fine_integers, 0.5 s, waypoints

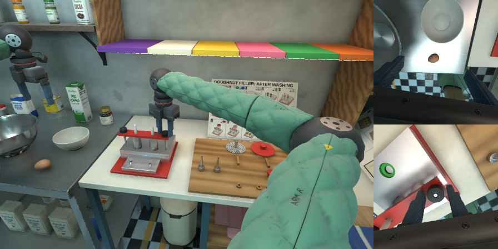R 805 5 143, 0 0 -100, -19 -98 0, 39. L 674 458 270, 0 0 -100, 0 -100 0, 110. Base. Camera 202 -290 551, 83 28 -49, 32 -95 1
80541,454,14285,-31259,3040,49,3917,67375,45835,26977,-31412,-10,30,11000,0,0,0

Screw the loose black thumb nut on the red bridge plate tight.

80591,523,14329,-29707,-10313,59,1517,67383,45845,27015,-31410,-9,29,11000,1,-2,2
